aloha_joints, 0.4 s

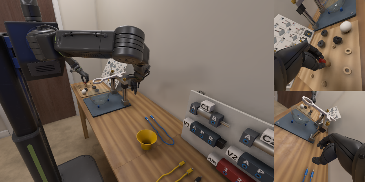R joints 98 53 -125 105 116 -30 -44, 475 -165 215, 0 0 -100, 27 96 0, 38, tips 12 14 105, 18 65 106, 4 64 106, -11 66 103, -23 67 92. L joints 27 79 -79 62 165 -44 -116, 339 545 56, 0 0 -100, -69 72 0, 11, tips 13 -25 105, 20 -49 106, 5 -49 106, -8 -33 56, -18 -33 50. Torso joints 848. Base. Camera 59 -813 590, 50 75 -44, 83 -55 2
[0.477, 1.381, -1.375, 1.075, 2.884, -0.775, -2.031, 0.14, 0.013, -0.025, 0.105, 0.020, -0.049, 0.106, 0.005, -0.049, 0.106, -0.008, -0.033, 0.056, -0.018, -0.033, 0.050, 1.711, 0.929, -2.175, 1.828, 2.022, -0.522, -0.772, 0.47, 0.012, 0.014, 0.105, 0.018, 0.065, 0.106, 0.004, 0.064, 0.106, -0.011, 0.066, 0.103, -0.023, 0.067, 0.092, 0.848, 0.000, 0.000, 0.000]

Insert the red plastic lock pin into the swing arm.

[0.483, 1.411, -1.374, 1.118, 2.873, -0.765, -2.012, 0.00, 0.014, -0.038, 0.101, 0.019, -0.043, 0.104, 0.005, -0.046, 0.103, -0.008, -0.033, 0.052, -0.017, -0.033, 0.047, 1.711, 0.930, -2.175, 1.829, 2.022, -0.522, -0.772, 0.48, 0.012, 0.013, 0.105, 0.018, 0.065, 0.106, 0.004, 0.064, 0.106, -0.011, 0.066, 0.103, -0.023, 0.067, 0.092, 0.848, 0.000, 0.000, 0.000]
